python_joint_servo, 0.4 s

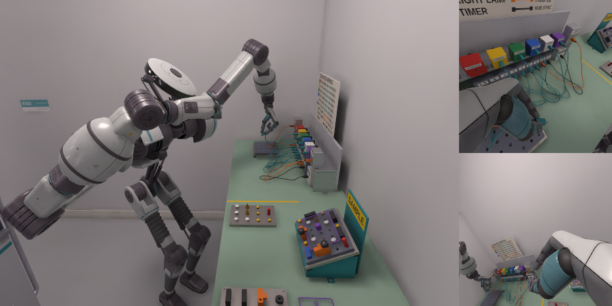R joints 97 74 -28 121 137 -59 40, 494 -186 549, -36 80 -47, 86 48 16, 9, tips 21 37 153, 23 79 155, 9 54 92. L joints 3 145 -80 105 -135 -70 -87, 228 694 178, -27 -59 -76, -88 -16 44, 0, tips 22 -44 153, 25 -72 155, 9 -56 79. Torso joints 392. Base. Camera 1070 -854 786, -55 74 -40, 81 58 -4
right.servo_j([1.701, 1.289, -0.488, 2.110, 2.398, -1.034, 0.691])
right.gripper.move(0.009)
right.move_thumb(0.021, 0.037, 0.153)
right.move_index(0.023, 0.079, 0.155)
right.move_middle(0.009, 0.054, 0.092)
left.servo_j([0.051, 2.524, -1.402, 1.828, -2.353, -1.214, -1.521])
left.gripper.move(0.000)
left.move_thumb(0.022, -0.044, 0.153)
left.move_index(0.025, -0.072, 0.155)
left.move_middle(0.009, -0.056, 0.079)
torso.move(0.392)
base.move(0.000, 0.000, 0.000)

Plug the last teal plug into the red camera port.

right.servo_j([1.714, 1.296, -0.505, 2.111, 2.406, -1.027, 0.683])
right.move_thumb(0.021, 0.036, 0.153)
left.servo_j([-0.019, 2.536, -1.437, 1.770, -2.237, -1.221, -1.271])
left.move_thumb(0.024, -0.059, 0.149)
left.move_index(0.027, -0.056, 0.150)
left.move_middle(0.009, -0.055, 0.079)
